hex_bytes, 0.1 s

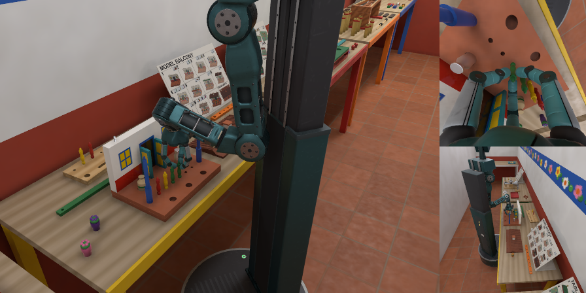R -136 690 1004, 1 100 0, -21 0 -98, 13, tips 0 -14 152, 13 8 151, -13 8 151. Base. Camera 774, 0 53 85, 100 0 0

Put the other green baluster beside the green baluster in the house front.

800800800800800800E228007EF804800800800800800800800800800
